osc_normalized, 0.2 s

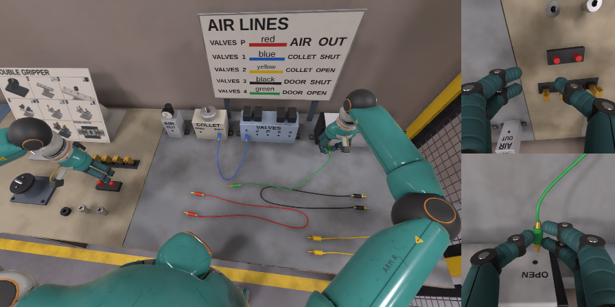R 562 -409 62, 6 2 -100, -7 100 1, 7, tips 0 -13 145, 12 13 147, -12 11 147. L 350 320 156, 8 -1 -100, 16 99 0, 40, tips 0 29 145, 12 -28 147, -12 -28 146. Base. Camera 106 -171 732, 51 14 -85, 13 -99 -8

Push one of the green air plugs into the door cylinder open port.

[0.037, -0.025, 0.000, 0.000, 0.000, 0.000, 1.00, 0.000, 0.000, 0.000, 0.000, 0.000, 0.000, 0.000, 0.000, 0.000, 0.000, 0.000, 0.000, 0.000, 0.000, 0.000, 0.37, 0.000, 0.000, 0.000, 0.000, 0.000, 0.000, 0.000, 0.000, 0.000, 0.000, 0.000, 0.000]
